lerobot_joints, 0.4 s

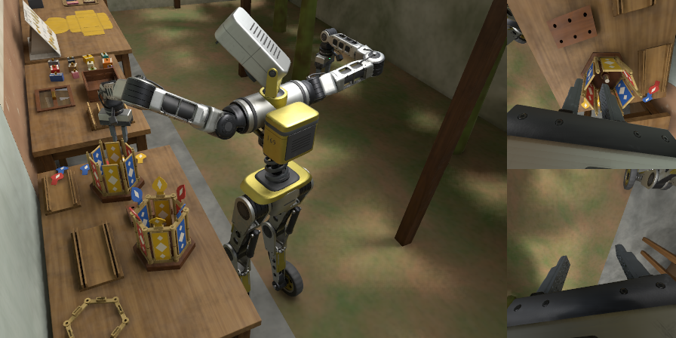R joints 50 109 -46 101 103 -93 -16, 283 -542 363, 0 0 -100, -23 97 0, 77. L joints -18 125 -3 98 123 -65 -34, 389 458 328, 0 0 -100, 63 77 0, 30. Torso joints 477. Base. Camera -893 873 1233, 59 -51 -63, -62 -78 5
{"right_j1.pos": 49.5, "right_j2.pos": 108.7, "right_j3.pos": -46.0, "right_j4.pos": 100.8, "right_j5.pos": 102.9, "right_j6.pos": -92.8, "right_j7.pos": -16.3, "right_grip.pos": 70, "left_j1.pos": -18.2, "left_j2.pos": 125.2, "left_j3.pos": -2.7, "left_j4.pos": 97.6, "left_j5.pos": 123.4, "left_j6.pos": -65.5, "left_j7.pos": -34.2, "left_grip.pos": 27, "t1.pos": 476.8, "forward.pos": 0.0, "left.pos": 0.0, "turn_left.pos": 0.0}

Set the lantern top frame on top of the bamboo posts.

{"right_j1.pos": 49.3, "right_j2.pos": 108.0, "right_j3.pos": -45.6, "right_j4.pos": 100.5, "right_j5.pos": 102.5, "right_j6.pos": -93.0, "right_j7.pos": -16.2, "right_grip.pos": 70, "left_j1.pos": -19.1, "left_j2.pos": 125.3, "left_j3.pos": -2.0, "left_j4.pos": 97.0, "left_j5.pos": 123.6, "left_j6.pos": -65.4, "left_j7.pos": -34.3, "left_grip.pos": 27, "t1.pos": 476.8, "forward.pos": -71.6, "left.pos": 0.0, "turn_left.pos": 0.0}
